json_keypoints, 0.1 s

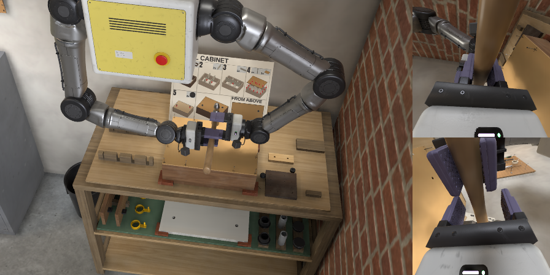R 44 -221 271, 1 100 0, 0 0 100, 72. L -21 -236 271, 0 -100 0, -2 0 -100, 27. Base. Camera -1106 -267 1416, 69 4 -73, 11 -99 5
{"right": {"points": [42.4, -340.8, 271.1, 43.5, -220.9, 224.8, 43.8, -220.8, 317.2]}, "left": {"points": [-20.5, -116.4, 271.2, -21.4, -236.4, 247.7, -20.7, -236.4, 294.8]}, "base": [0.0, 0.0, 0.000]}

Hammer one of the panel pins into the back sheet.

{"right": {"points": [42.4, -341.0, 271.2, 43.6, -221.1, 222.8, 43.8, -220.9, 319.2]}, "left": {"points": [-20.4, -116.6, 272.2, -21.0, -236.6, 262.1, -20.9, -236.6, 282.1]}, "base": [0.0, 0.1, 0.000]}
